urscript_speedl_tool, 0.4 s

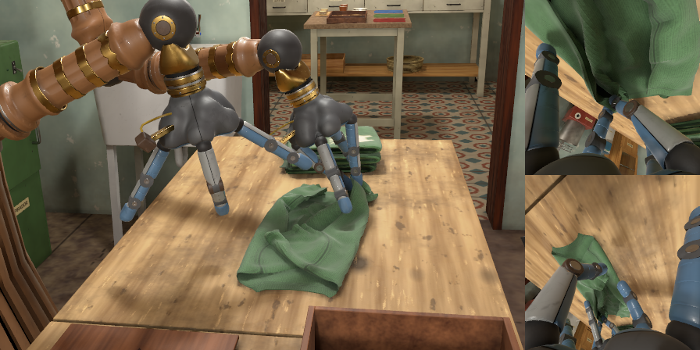R -81 386 976, 20 98 4, -16 -1 99, 33, tips 0 -27 179, 146 0 157, 0 26 179, -146 0 158. L 155 447 1204, 46 89 -3, -87 46 17, 0, tips 0 5 181, 127 0 172, -3 -9 183, -116 0 177. Camera 500, -1 34 94, 100 3 0

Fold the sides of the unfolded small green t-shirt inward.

speedl(in_tool([0.000, 0.000, 0.000, 0.00, 0.00, 0.00]), a=5) # right
rq_move(211) # right
set_thumb([0.000, 0.000, 0.000]) # right
set_index([0.000, 0.000, 0.000]) # right
set_middle([0.000, 0.000, 0.000]) # right
set_ring([0.000, 0.000, 0.000]) # right
speedl(in_tool([-0.002, 0.014, 0.003, 0.10, -0.01, -0.05]), a=5) # left
rq_move(255) # left
set_thumb([0.000, 0.000, 0.000]) # left
set_index([0.000, 0.000, 0.000]) # left
set_middle([0.000, 0.000, 0.000]) # left
set_ring([0.000, 0.000, 0.000]) # left
